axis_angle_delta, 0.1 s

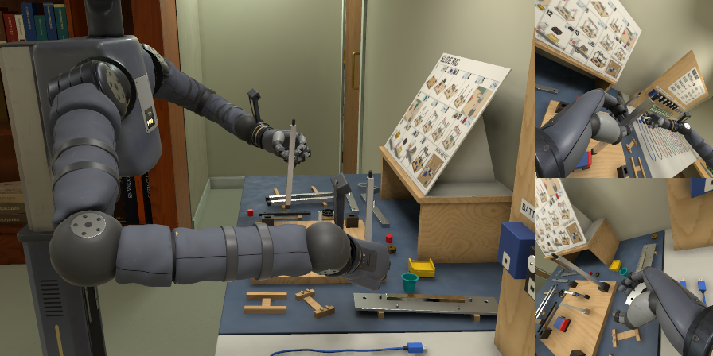R 520 -273 943, -16 87 -47, 97 4 -24, 36, tips 15 22 124, 24 72 125, 6 73 125, -10 40 66, -21 39 60. L 430 38 1048, -1 -98 -19, -100 1 2, 8, tips 15 -36 124, 23 -59 125, 6 -58 125, -10 -43 56, -22 -42 51. Base. Camera 362 -1112 1362, 1 95 -30, 100 -2 -2

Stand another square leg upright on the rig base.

right position: 0.0 0.0 0.0; gripper: 3.6; thumb: 0.0 0.0 0.0; index: 0.0 0.0 0.0; middle: 0.0 -0.1 0.0; ring: 0.0 0.1 -0.1; little: 0.0 0.0 0.0
left position: -1.2 -3.2 -0.1; rotation: -0.69 -0.44 -0.57 1.5; gripper: 0.0; thumb: 0.2 -1.4 -0.4; index: -0.1 0.7 -0.2; middle: 0.0 0.6 -0.2; ring: 0.0 0.0 0.0; little: 0.1 0.1 0.1
base: 0.0 0.0 0.0
